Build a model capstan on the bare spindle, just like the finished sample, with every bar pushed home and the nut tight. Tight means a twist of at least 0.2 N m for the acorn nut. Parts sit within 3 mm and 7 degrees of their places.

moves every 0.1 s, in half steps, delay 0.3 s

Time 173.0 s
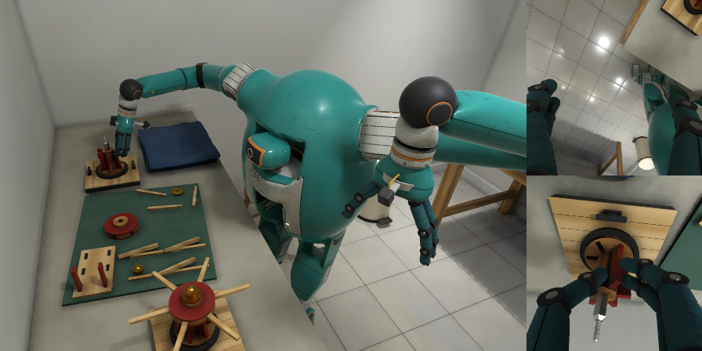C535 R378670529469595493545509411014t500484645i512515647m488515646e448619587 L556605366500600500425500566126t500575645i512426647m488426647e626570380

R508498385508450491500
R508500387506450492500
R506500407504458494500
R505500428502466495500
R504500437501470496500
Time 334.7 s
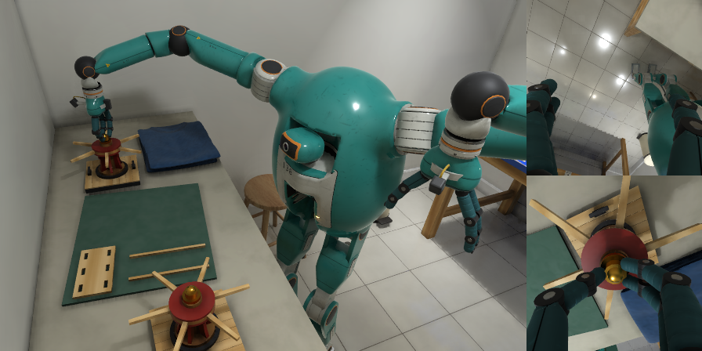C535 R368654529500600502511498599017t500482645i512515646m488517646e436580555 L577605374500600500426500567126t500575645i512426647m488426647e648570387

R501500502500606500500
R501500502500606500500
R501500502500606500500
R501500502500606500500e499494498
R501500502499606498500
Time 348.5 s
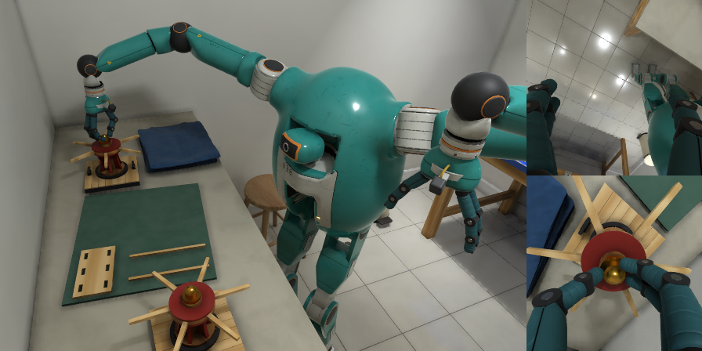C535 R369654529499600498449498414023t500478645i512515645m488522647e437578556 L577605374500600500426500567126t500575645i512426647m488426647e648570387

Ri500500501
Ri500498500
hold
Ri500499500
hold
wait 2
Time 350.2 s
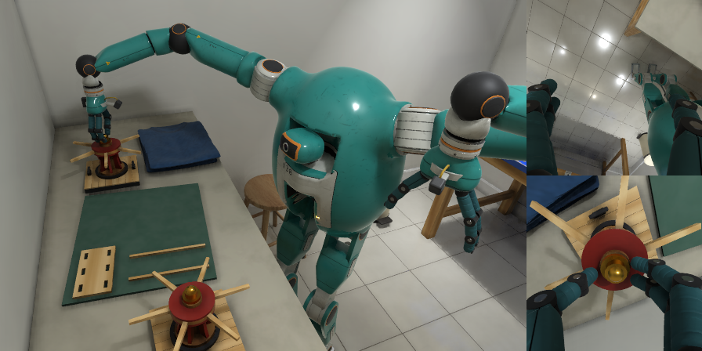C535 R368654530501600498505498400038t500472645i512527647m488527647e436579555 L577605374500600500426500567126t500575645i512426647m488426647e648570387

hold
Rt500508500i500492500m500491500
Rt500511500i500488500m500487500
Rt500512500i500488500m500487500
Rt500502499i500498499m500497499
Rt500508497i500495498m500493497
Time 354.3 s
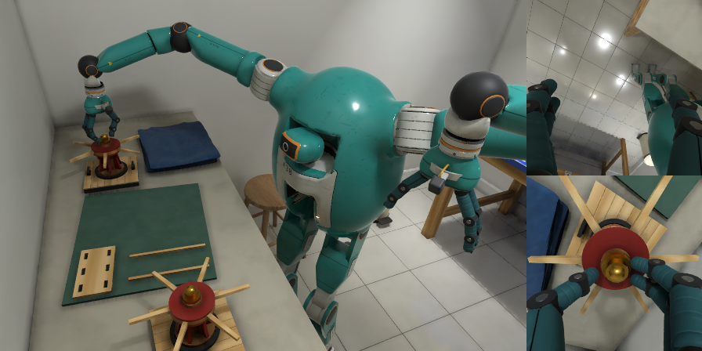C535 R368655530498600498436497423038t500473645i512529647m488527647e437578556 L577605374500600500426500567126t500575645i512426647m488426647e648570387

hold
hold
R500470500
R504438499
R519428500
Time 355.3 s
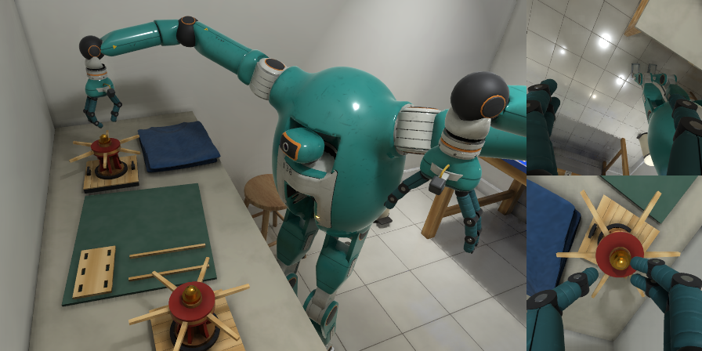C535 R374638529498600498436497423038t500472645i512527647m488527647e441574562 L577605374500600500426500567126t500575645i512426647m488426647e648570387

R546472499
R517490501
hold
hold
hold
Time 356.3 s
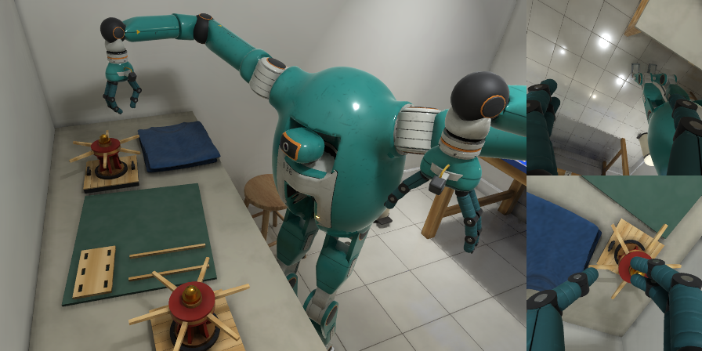C535 R391627529498600498436497423038t500472645i512527647m488527647e451575575 L577605374500600500426500567126t500575645i512426647m488426647e648570387

hold
hold
hold
hold
hold
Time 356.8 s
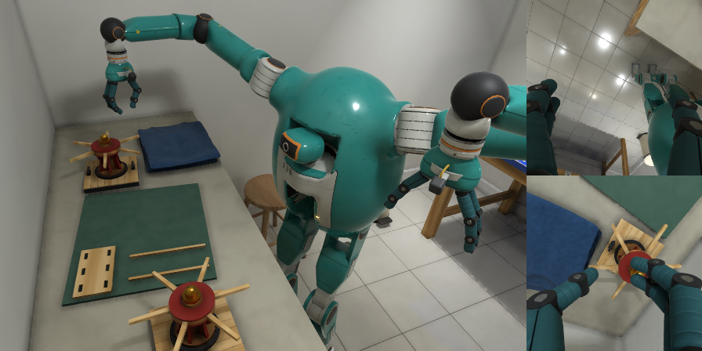C535 R391627529498600498436497423038t500472645i512527647m488527647e451575575 L577605374500600500426500567126t500575645i512426647m488426647e648570387

done
